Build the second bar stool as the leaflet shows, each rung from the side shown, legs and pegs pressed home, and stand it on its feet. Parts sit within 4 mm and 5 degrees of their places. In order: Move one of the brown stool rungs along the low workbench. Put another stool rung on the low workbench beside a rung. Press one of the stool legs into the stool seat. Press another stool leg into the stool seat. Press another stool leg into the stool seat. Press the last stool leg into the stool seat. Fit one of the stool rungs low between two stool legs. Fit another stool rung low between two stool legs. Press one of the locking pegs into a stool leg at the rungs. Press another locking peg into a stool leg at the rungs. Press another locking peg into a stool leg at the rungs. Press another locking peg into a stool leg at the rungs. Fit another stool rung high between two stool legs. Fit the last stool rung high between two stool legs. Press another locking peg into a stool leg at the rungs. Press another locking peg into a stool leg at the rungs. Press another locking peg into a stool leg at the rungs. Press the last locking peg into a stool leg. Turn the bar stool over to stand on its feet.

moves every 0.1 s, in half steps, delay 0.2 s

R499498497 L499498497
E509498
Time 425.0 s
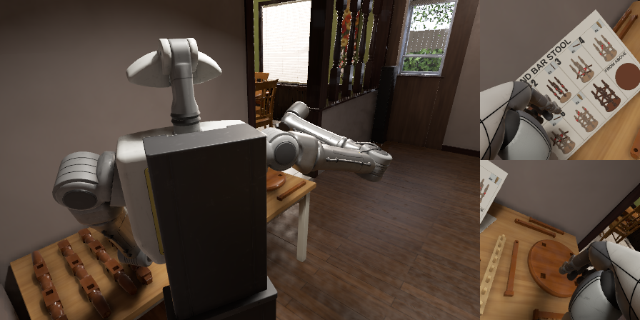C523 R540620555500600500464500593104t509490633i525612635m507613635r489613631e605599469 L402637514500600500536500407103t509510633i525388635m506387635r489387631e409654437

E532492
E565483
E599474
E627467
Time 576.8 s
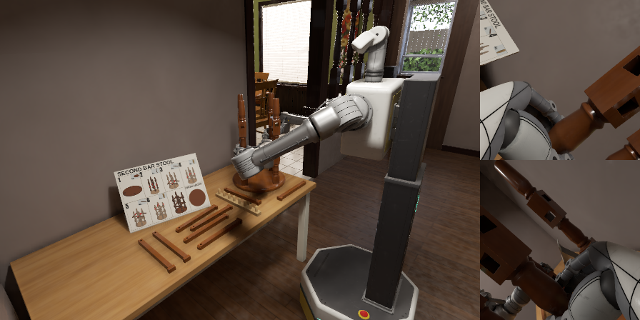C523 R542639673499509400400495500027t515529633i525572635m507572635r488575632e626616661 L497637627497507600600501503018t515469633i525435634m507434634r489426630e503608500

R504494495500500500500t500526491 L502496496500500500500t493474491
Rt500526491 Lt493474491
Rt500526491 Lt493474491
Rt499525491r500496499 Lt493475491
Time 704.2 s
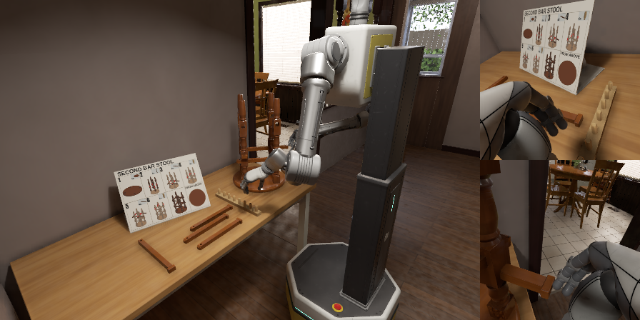C523 R574654668458591497495501600044t514521634i525580635m507581635r489581631e682596628 L508667559498594534600500506044t514479634i525419635m507419635r489419632e546596459

R489498497
R489498497
R489498497
R487498498i500501500
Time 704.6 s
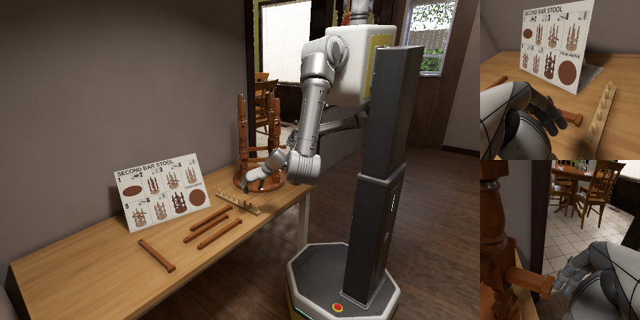C523 R571654668458591497495501600044t514521634i525580635m507581635r489581631e679597628 L508667559498594534600500506044t514479634i525419635m507419635r489419632e546596459

R487498498
R489498497
R489498497e490502507
R489498497
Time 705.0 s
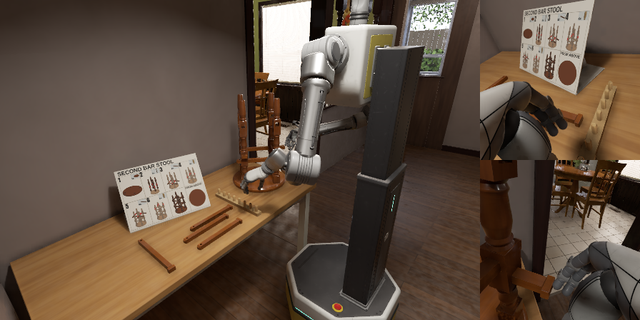C523 R568654668458591497495501600044t514521634i525581635m507581635r489581631e677598628 L508667559498594534600500506044t514479634i525419635m507419635r489419632e546596459

R490498498
R489498497
R490498498
R489498500
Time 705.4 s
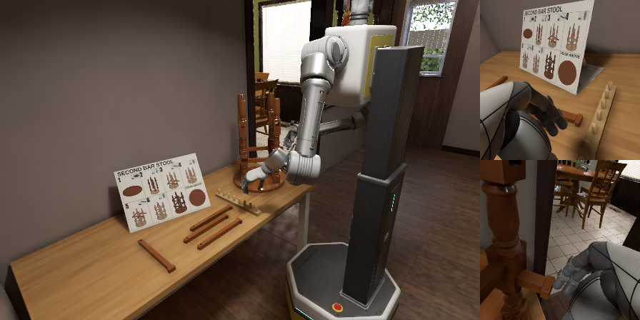C523 R566654667458591497495501600044t514521634i525581635m507581635r489581631e675598629 L508667559498594534600500506044t514479634i525419635m507419635r489419632e546596459

R489500500
R490500498
R490498496
R489498497
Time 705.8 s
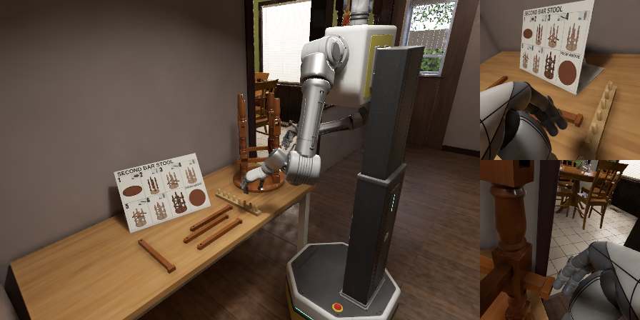C523 R563654667458591497495501600044t514521634i525581635m507581635r489581631e672599629 L508667559498594534600500506044t514479634i525419635m507419635r489419632e546596459

R489498497
R490498498
R490498498
R490498498
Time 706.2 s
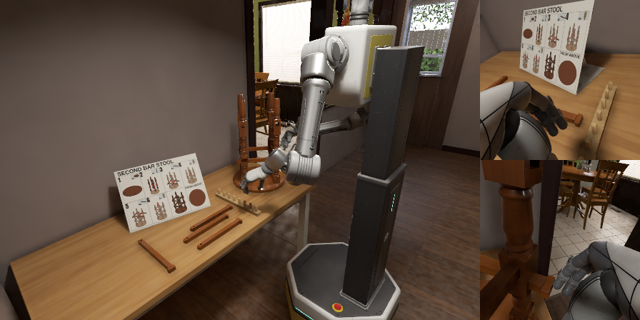C523 R561654667458591497495501600044t514521634i525581635m507581635r489581631e670600629 L508667559498594534600500506044t514479634i525419635m507419635r489419632e546596459

R489500497
R489500497
R489500497
R489498500
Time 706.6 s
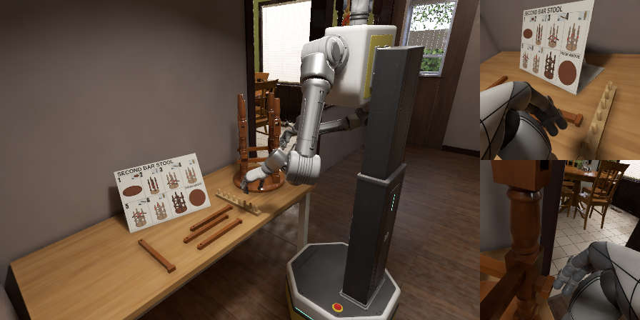C523 R558654667458591497495501600044t514521634i525581635m507581635r489581631e667600629 L508667559498594534600500506044t514479634i525419635m507419635r489419632e546596459

R489498500
R489498500
R492498500e491498508
R501498499i501500500
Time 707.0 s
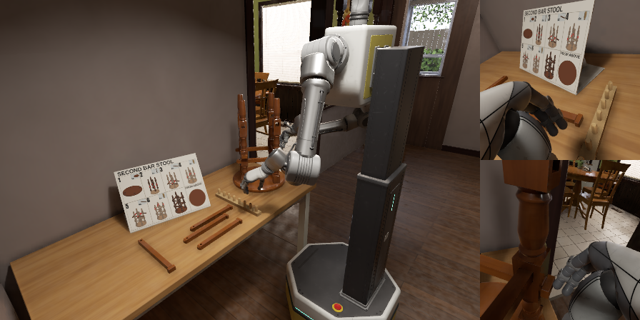C523 R556654667458591497495501600044t514521634i524581635m507581635r489581631e665601629 L508667559498594534600500506044t514479634i525419635m507419635r489419632e546596459

hold
hold
Ri501500501
hold
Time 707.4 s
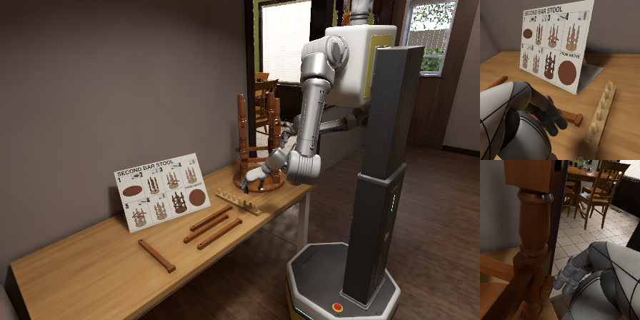C523 R556654667458591497495501600044t514521634i524581635m507581635r489581631e665600630 L508667559498594534600500506044t514479634i525419635m507419635r489419632e546596459

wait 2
Lt499503501i499496501m499503498r500501500
Ri501501500 Lt498511502i497486502m499518488r499511495
Lt497519502i495479502m499530469r499530478
Lt496522500i494475499m500527458r500535456
Lt497520498i494482497m501516463r501523451
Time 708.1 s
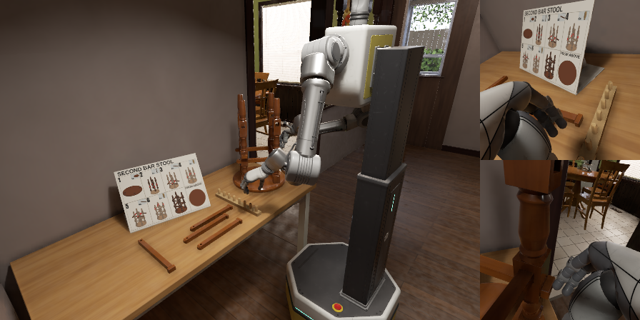C523 R556654667458591497495501600044t514521634i525580636m507581635r489581631e665600630 L508667559498594534600500506049t512486635i523410637m506431628r488425629e546596459

Ri501501500 Lt498513497m501503479r502510466
Lm501502491r501502486
Lm500501494r500501493
Lm500501495
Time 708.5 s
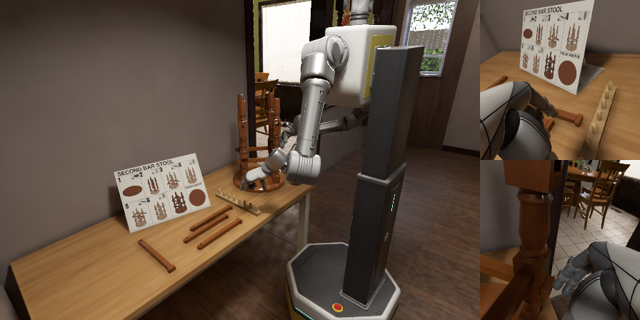C523 R556654667458591497495501600044t514521634i525581636m507581635r489581631e665600630 L508667559498594534600500506073t509510633i517388634m507452585r489457576e546596459

Lm500500497
hold
hold
Ri502501499
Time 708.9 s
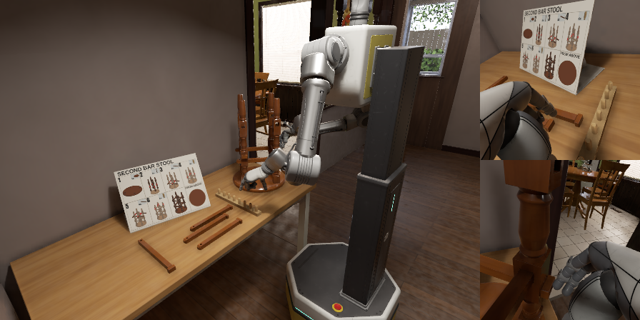C523 R556654667458591497495501600044t514521634i525581635m507581635r489581631e665600629 L508667559498594534600500506074t509510633i517388634m507453580r489457572e546596459

hold
hold
hold
Ri501501501
hold
Ri500501501
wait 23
Ri502501501
hold
hold
Ri501501500
R501500499
R513500499
R530498502
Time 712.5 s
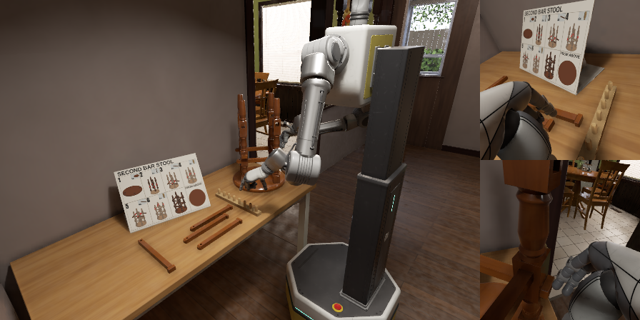C523 R556654667458591497495501600044t514521634i525580636m507581635r489581631e665600629 L508667559498594534600500506074t509510633i517388634m507453580r489457572e546596459

R554500504i499500499
R574502501501498501500
R591498496501492501500i499500500
R595488489499484501500
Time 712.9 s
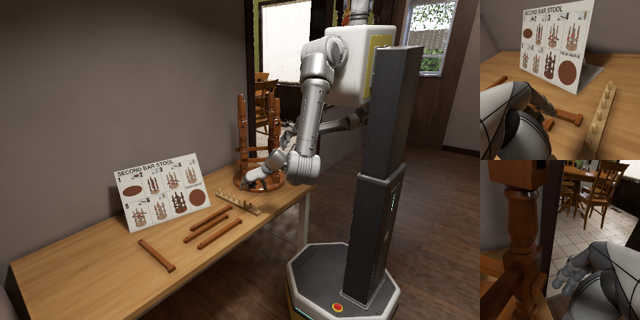C523 R563654667458591497494501600044t514521634i525581635m507581635r489581631e675599628 L508667559498594534600500506074t509510633i517388634m507453580r489457572e546596459

R587482478497476503500
R571480467497468506500e594438520
R560478462497466506500
R556476463496464504500
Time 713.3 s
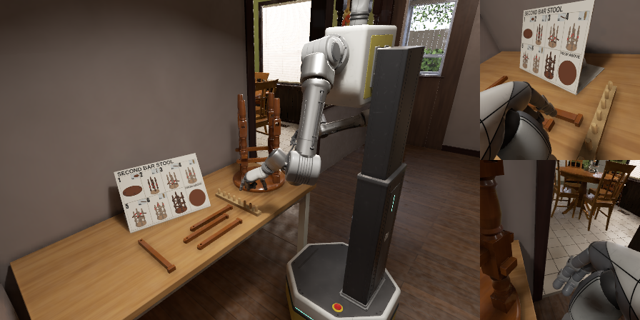C523 R583651663457590490478501598044t514521634i525581636m507581635r489581631e695589629 L508667559498594534600500506074t509510633i517388634m507453580r489457572e546596459

R552476461494464506500
R550476460496464507500
R548476451497464506500
R543474444496464504500e543432525
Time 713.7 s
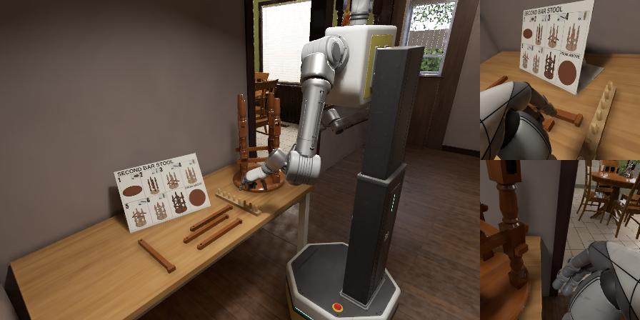C523 R594647655458588477454502589044t514521634i525581636m507581635r489581631e710575634 L508667559498594534600500506074t509510633i517388634m507453580r489457572e546596459

R538474436494464506500e535436525
R532476433494464506500
R525478428497462506500
R520478425497462506500
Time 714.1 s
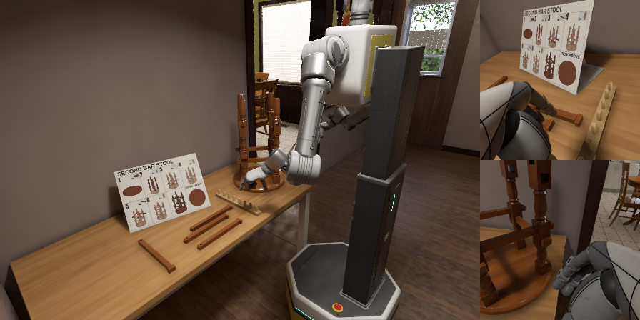C523 R602641642463586464433502574044t514521634i525581636m507581635r489581631e717562637 L508667559498594534600500506074t509510633i517388634m507453580r489457572e546596459

R517476425496464504500
R517478425494464506500
R514480434496468504500
R512484444496472504500
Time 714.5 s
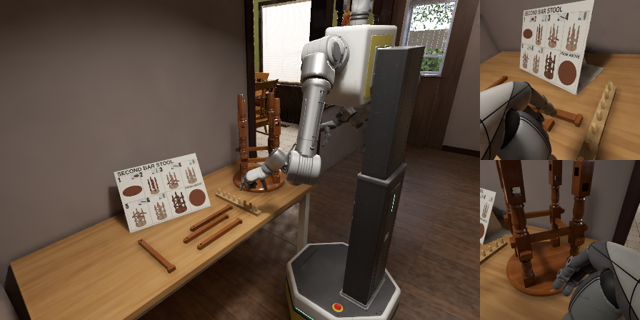C523 R606637628470584455418501558044t514521634i525581636m507581635r489581631e719555641 L508667559498594534600500506074t509510633i517388634m507453580r489457572e546596459

R509488455497478503500
R508492468499484501500
R503494480499492501500
hold
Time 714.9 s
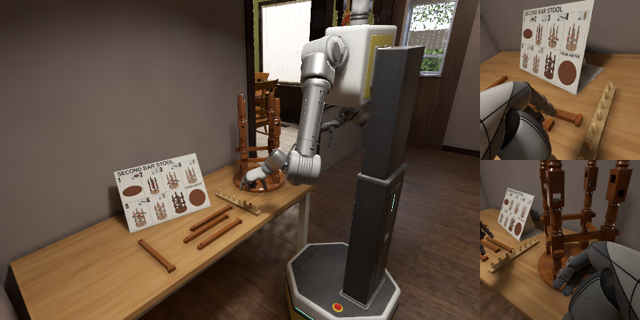C523 R609634617476583449409500542044t514521634i525581636m507581635r489581631e718551645 L508667559498594534600500506074t509510633i517388634m507453580r489457572e546596459

hold
hold
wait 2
R500500497
R499500496
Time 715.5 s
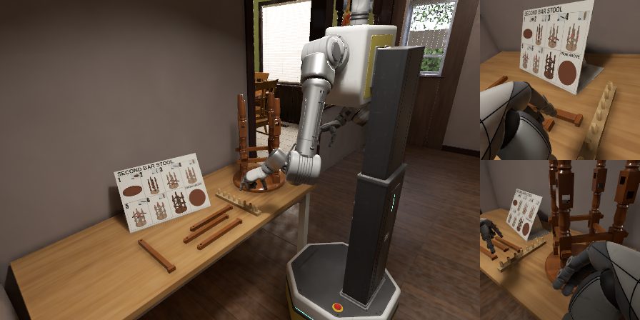C523 R609634616477582448408500540044t514521634i525581636m507581635r489581631e718551646 L508667559498594534600500506074t509510633i517388634m507453580r489457572e546596459

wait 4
Rt500499500i500501500
Rt499494502i499508502m499490495r500495499
Rt497483502i496517502m498477481r499480488
Rt496478501i493526499m499469460r499466467
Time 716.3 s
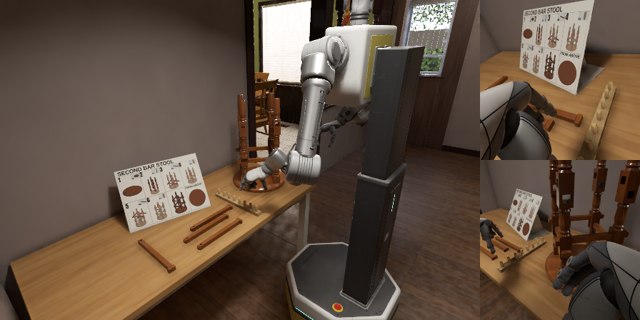C523 R609634615477582448408500540047t513517635i524586637m506575632r489578630e718552646 L508667559498594534600500506074t509510633i517388634m507453580r489457572e546596459

Rt496477498i494522497m501477454r500467452
Rt498484497i495514497m501489470r501484458
Rm501497488r501495476
Rm500500494r501499491
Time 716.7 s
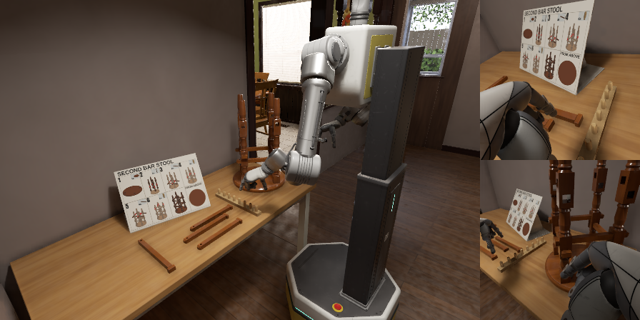C523 R609634615477582448408500540071t509492634i517611635m506547585r489543580e718552646 L508667559498594534600500506074t509510633i517388634m507453580r489457572e546596459

Rr500500494
hold
Rr500501497
R501502499
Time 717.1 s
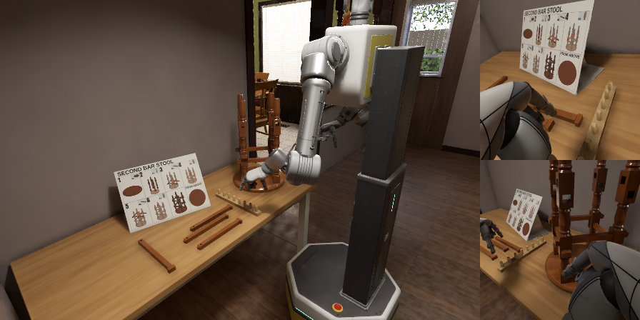C523 R609634615477582448408500540073t509490633i516610635m506547580r489543572e718552646 L508667559498594534600500506074t509510633i517388634m507453580r489457572e546596459

R501510499e499508504 Le499508496
R500516497e497516506 Le497516494
R499520499e499522504 L500496497e496520493
R500524500e500526500 Le496522493
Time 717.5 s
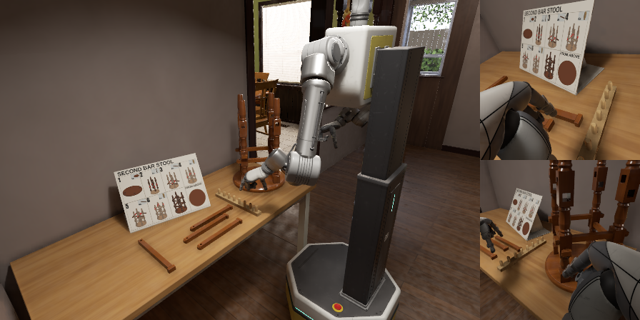C523 R609636615477582448408499540073t509490633i516610635m506547580r489543572e718554646 L508667559498594534600500506074t509510633i517388634m507453580r489457572e545598459

R501530499e500532500 Le496528493
R501534499e500536500 Le496532493
R500538497e500538500 Le494534494
R500540497e500542500 Le494536494
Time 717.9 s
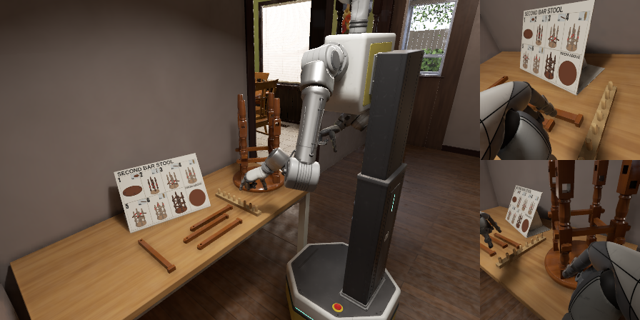C523 R609642615477582448408500540073t509490633i516610635m506547580r489543572e718560646 L508666559498594534600500506074t509510633i517388634m507453580r489457572e545603457

R500542497e500544500 Le493538496
R501542499e500544500 Le493538496
R500544500e500544500 Le493538496
R500544500e500544500 L500500500e493540498
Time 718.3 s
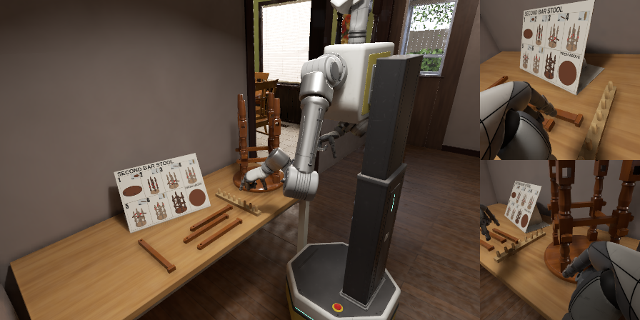C523 R609653615477582448408500540073t509490633i516610635m506547580r489543572e718569646 L508666559498594534600500506074t509510633i517388634m507453580r489457572e543611456

R500542497e500544500 Le493540498
R500540497e500542500 Le493540498
R501536499e501538501 Le492540500
R501532499e501534501 Le493536501
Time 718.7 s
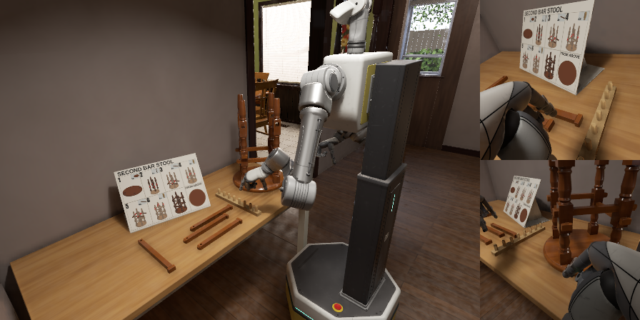C523 R609661615477582448408500540073t509490633i516610635m506547580r489543572e718578646 L508666559498594534600500506074t509510633i517388634m507453580r489457572e542619455

R501528499e500530500 Le493530501
R499524499e500526500 Le496524501
R499520499e500522500 L501502499e496520501
R500514497e500514500 Le497514503
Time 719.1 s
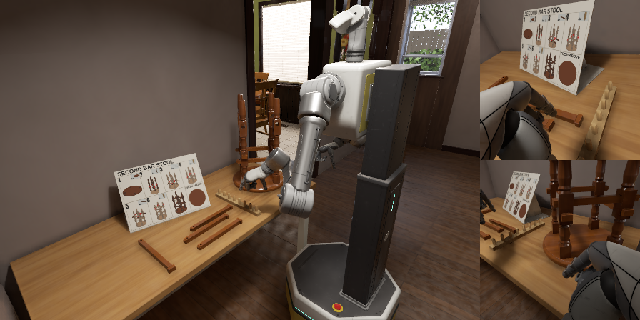C523 R609668615477582448408499540073t509490633i516610635m506547580r489543572e718584646 L508666559498594534600500506074t509510633i517388634m507453580r489457572e540626455

R501508499e500508500
hold
hold
hold
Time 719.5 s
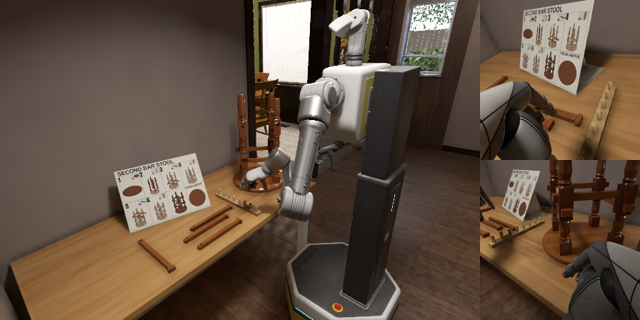C523 R609669615477582448408500540073t509490633i516610635m506547580r489543572e718586646 L508667559498594534600500506074t509510633i517388634m507453580r489457572e540628455

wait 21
B503501502
B512507509
B526514518
B536520525
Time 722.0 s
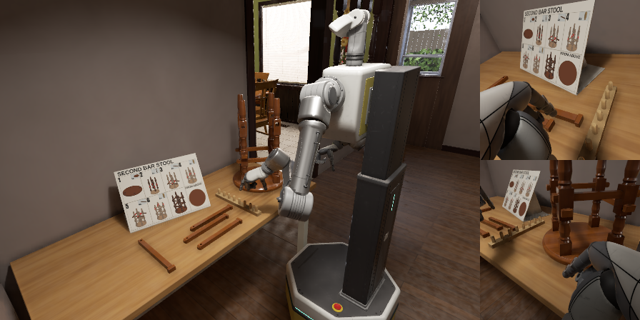C523 R607669616477582448408499539073t509490633i516610635m506547580r489543572e715587647 L507666558497594534600501507074t509510633i517388634m507453580r489457572e539628455

B538521527
B531517522
B517509512
L510492497
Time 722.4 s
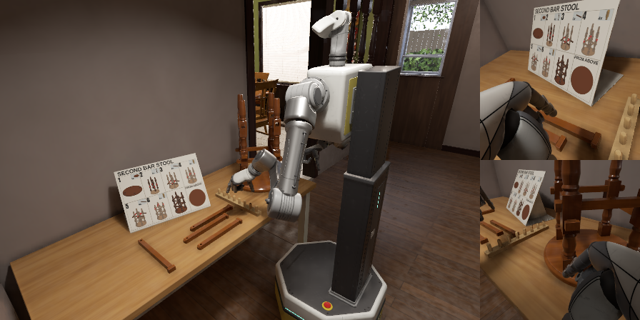C523 R583669619482582446405500532073t509490633i516610635m506547580r489543572e691587658 L488668555496594533599499514074t509510633i517388634m507453580r489457572e529628454

hold
hold
hold
hold
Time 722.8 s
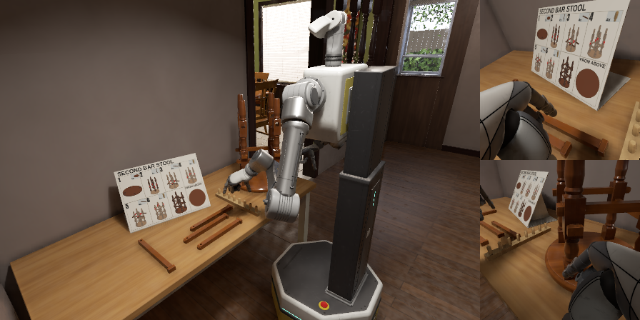C523 R584669619481582446405499532073t509490633i516610635m506547580r489543572e689586659 L488666554495594534599500514074t509510633i517388634m507453580r489457572e528627453

hold
hold
hold
hold
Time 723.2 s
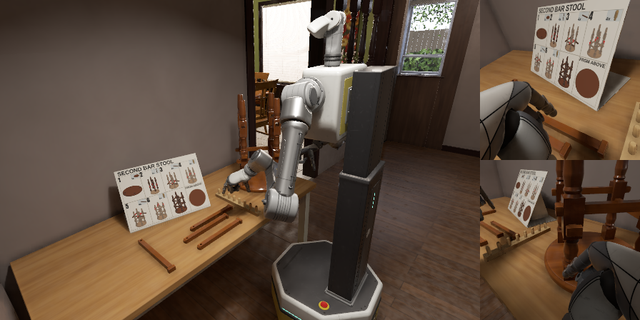C523 R583669619482582446405500532073t509490633i516610635m506547580r489543572e689587659 L487667554495594534599500514074t509510633i517388634m507453580r489457572e528628453

hold
hold
hold
hold
hold
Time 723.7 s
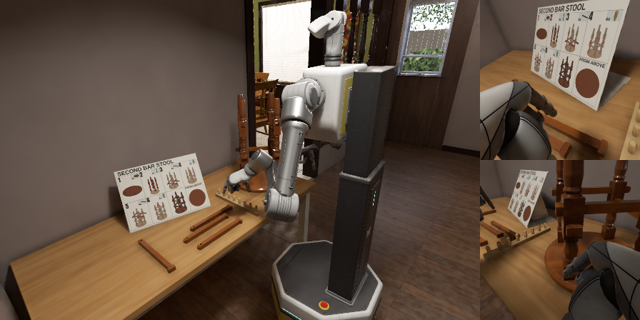C523 R583669619481582446405500532073t509490633i516610635m506547580r489543572e689587659 L487667554495594534599500514074t509510633i517388634m507453580r489457572e528628453

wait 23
L499504508503500500500t501496501i500505501
L499512518506500501500t501493501i500509501
L497518528508498501500t502490501i500512501
L495522535510496502500t502489500i500511500
L492526545513496503500t502490500i500511500
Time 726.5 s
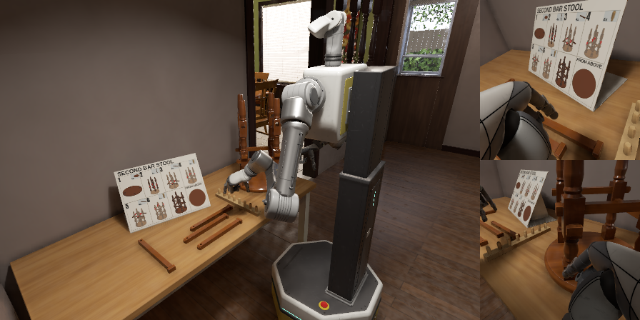C523 R583669619481582446405500532073t509490633i516610635m506547580r489543572e689587659 L487669559494593537599500515059t510502634i517399635m507453580r489457572e529629456

L492532548513498503500t502490500i500511500e504518533
L492534550515498503500t502490500i500511500e502518534
L493534549515498503500t502489500i500511500e506520536
L493534552515496503500t502490500i500511500e507520541
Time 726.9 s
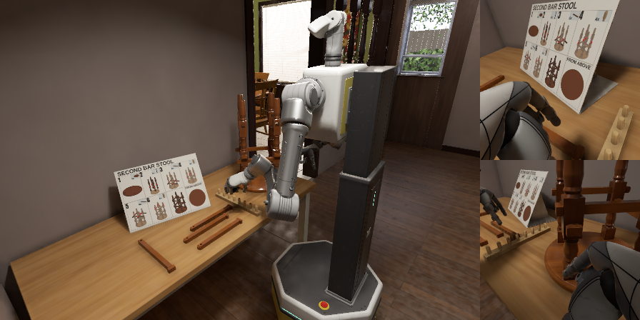C523 R583669619481582446405500532073t509490633i516610635m506547580r489543572e689586659 L485675568492589544599500517042t512491634i517411635m507453580r489457572e530633463

L493532552514496501500t502490500i500511500
L494528543513498503500t501492500i499511500
L494520531510498502500t501493500i499504500
L496514521508498501500t501493500i500504500
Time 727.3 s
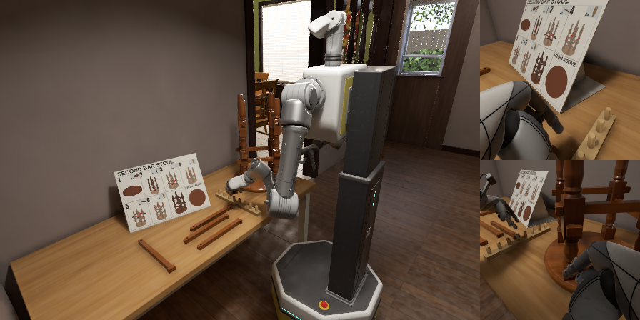C523 R583669619481582446405500532073t509490633i516610635m506547580r489543572e689586659 L484682579490585552598500519024t514479634i517424635m507453580r489457572e532637471

L498510517507500502500t499500500i501504500
L499504511504500502500t500491498i502515497m500500498r500499497
Lt500499500i500501500m500499500r500500499
Lt500497500m500500501
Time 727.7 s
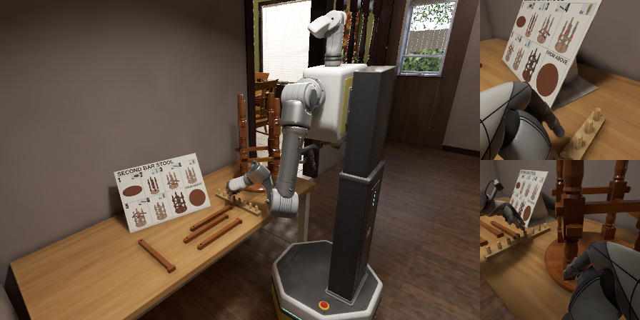C523 R583669619481582446405500532073t509490633i516610635m506547580r489543572e689586659 L483684583488582556598501519015t515474634i517431635m507453580r489457571e532639475

Lt500494499i500502499m500500499r501500500
Lt500501500i499497500m500501500r500500501
L500500497t499500500i499500500
L500510497500496500500i499495501m500500501
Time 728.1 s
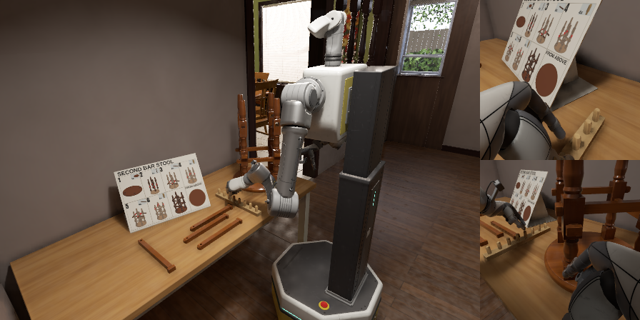C523 R583669619481582446405500532073t509490633i516610635m506547580r489543572e689586659 L483684583488582556598501520008t516468633i517434634m507453579r490457570e532639475

L502526496500490503500t500500501
L502536496499490506500e518508516
L502536496e509506511
L500528497501498502500e502502506
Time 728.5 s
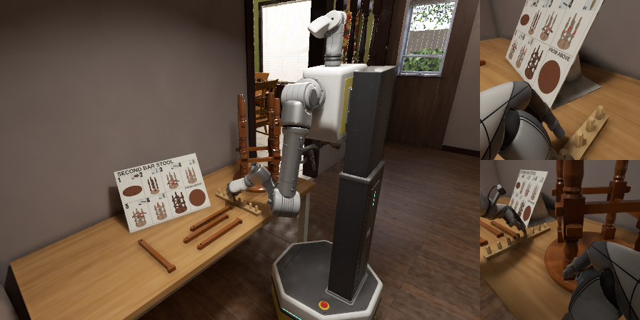C523 R583669619481582446405500532073t509490633i516610635m506547580r489543572e689586659 L483689583484582555597502524013t515470634i516429635m507453580r489457571e535640477

L500520497
L499510498
L500504497
L500500497
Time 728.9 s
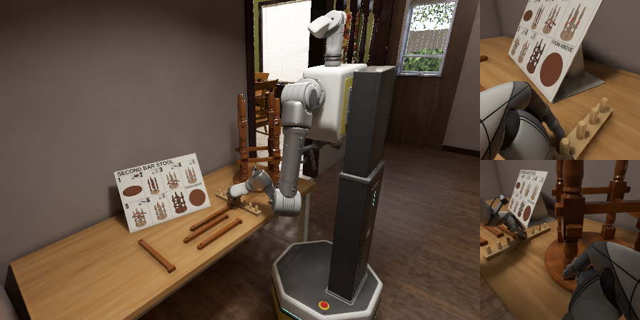C523 R583669619481582446405500532073t509490633i516610635m506547580r489543572e689586659 L483694583483582555597503525013t515470634i516429635m507453580r489457571e536640478

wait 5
L497498497
hold
hold
hold
